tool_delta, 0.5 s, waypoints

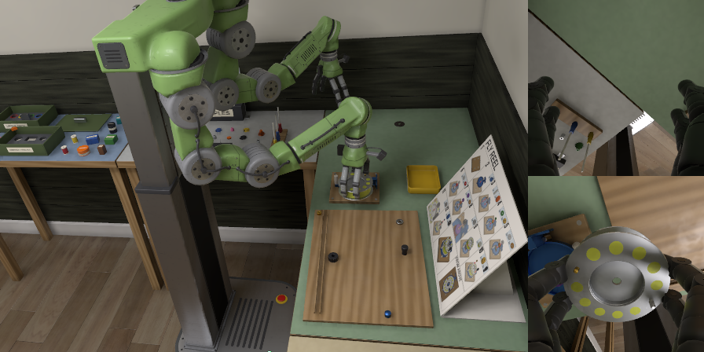R 171 939 1224, -1 100 0, -41 -1 -91, 79, tips 19 -49 146, 18 46 146, -18 46 146, -18 -45 146. L 146 863 1670, 0 100 0, 54 0 -84, 126, tips 18 74 147, 18 -74 147, -18 -74 147, -18 74 147. Base. Camera 1041, -7 58 81, 99 12 0

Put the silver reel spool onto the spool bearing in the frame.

R475415483501500430485t499525497i501460492m501460492r501538492 L500500500 B500500500
